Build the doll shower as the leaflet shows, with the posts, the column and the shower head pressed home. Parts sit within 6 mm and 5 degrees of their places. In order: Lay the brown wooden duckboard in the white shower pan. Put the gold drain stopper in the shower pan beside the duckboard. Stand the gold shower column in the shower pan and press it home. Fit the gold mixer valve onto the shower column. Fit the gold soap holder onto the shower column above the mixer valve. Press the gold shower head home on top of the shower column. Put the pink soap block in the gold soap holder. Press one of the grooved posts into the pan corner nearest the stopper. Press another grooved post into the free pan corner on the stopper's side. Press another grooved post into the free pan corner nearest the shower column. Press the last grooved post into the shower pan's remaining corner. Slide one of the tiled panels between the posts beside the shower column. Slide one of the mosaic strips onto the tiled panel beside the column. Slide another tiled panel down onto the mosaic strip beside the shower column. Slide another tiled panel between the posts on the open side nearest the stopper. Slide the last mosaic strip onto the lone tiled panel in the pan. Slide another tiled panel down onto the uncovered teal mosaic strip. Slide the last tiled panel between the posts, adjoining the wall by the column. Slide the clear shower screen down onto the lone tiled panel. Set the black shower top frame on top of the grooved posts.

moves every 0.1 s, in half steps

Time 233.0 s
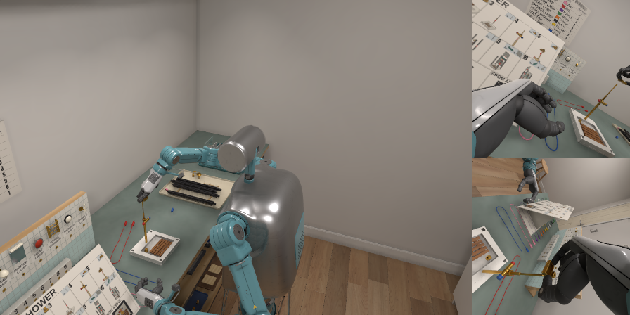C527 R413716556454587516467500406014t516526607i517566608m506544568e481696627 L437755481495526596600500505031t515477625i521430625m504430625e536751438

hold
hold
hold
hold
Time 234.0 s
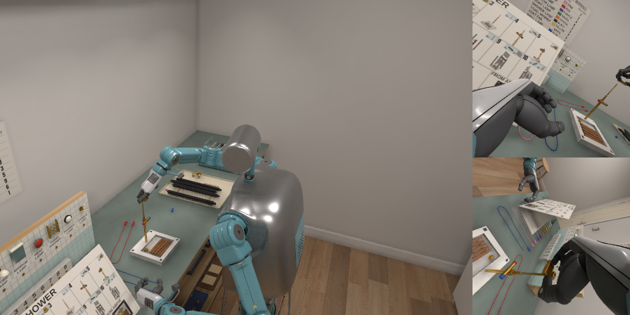C527 R413716557456588517466501406014t516526607i517566608m506544568e480696626 L438755481495526596600500505031t515477625i521430625m504430625e536751438

R500510502503504493500
R500510502
R500508502
hold
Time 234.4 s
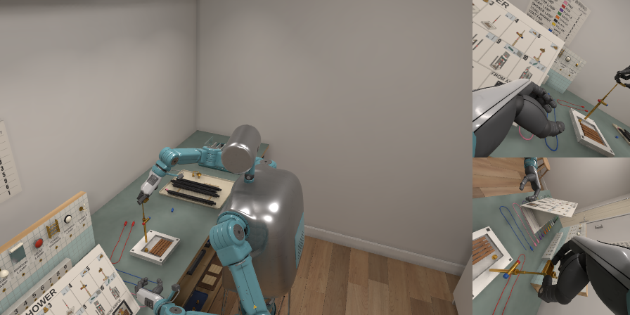C527 R414718557458589519464503407014t516526607i517566608m506544568e480696626 L437755481495526596600500505031t515477625i521430625m504430625e536751438

hold
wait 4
R500504500
R500506500
R500506500
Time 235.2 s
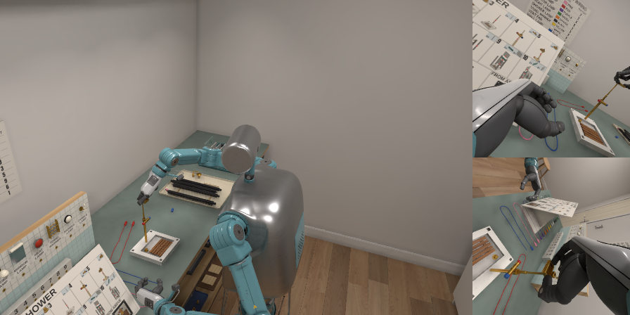C527 R414719557458589519464503407014t516526607i517566608m506544568e480696626 L437755481495526596600500505031t515477625i521430625m504430625e536751438

R500506500
R502506500
R502506500
R500506500
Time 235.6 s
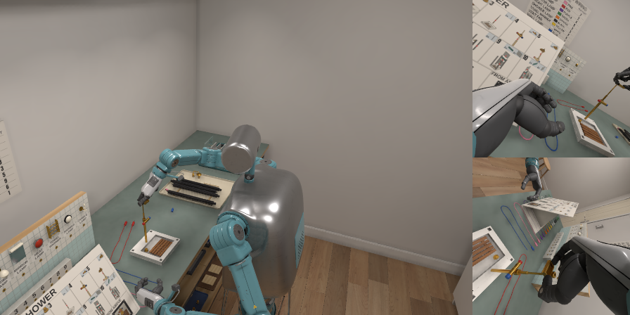C527 R414720557458589519464503407014t516526607i517566608m506544568e480697626 L438755481495526596600500505031t515477625i521430625m504430625e536751438

R498506500e502494502
R500506500
R500504500
R500506500
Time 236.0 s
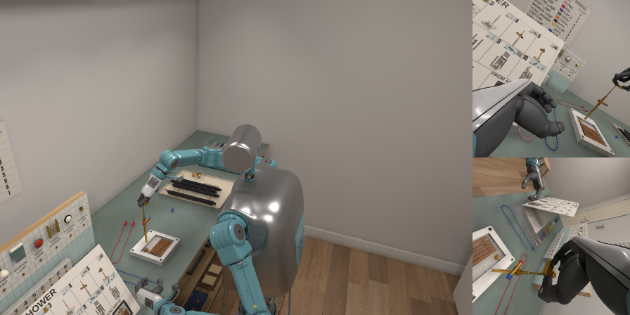C527 R414721557458589519464503407014t516526607i517566608m506544568e481696626 L438755481495526596600500505031t515477625i521430625m504430625e536750438

R500506500
R500506500
R500504500
hold
